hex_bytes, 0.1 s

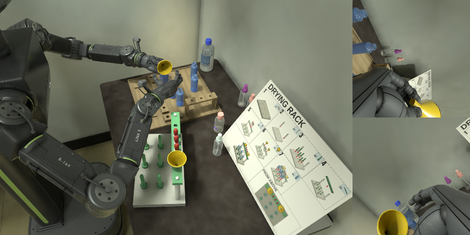R -45 654 792, -17 11 98, 99 1 17, 71, tips 13 -2 105, 20 81 106, 5 82 106, -8 34 56, -18 33 50. L -63 664 872, 33 -47 -82, -90 -41 -13, 4, tips 12 -31 105, 20 -47 105, 5 -48 106, -9 -36 49, -18 -34 45. Base. Camera 875, -1 75 67, 100 1 0

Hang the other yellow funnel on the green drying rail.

8138098198267BA7FA23C8017ED7FA8008008008008008007F38007FF80C8007FF800800800800800800FFF800800800800800800800800800800800800800800800800800800
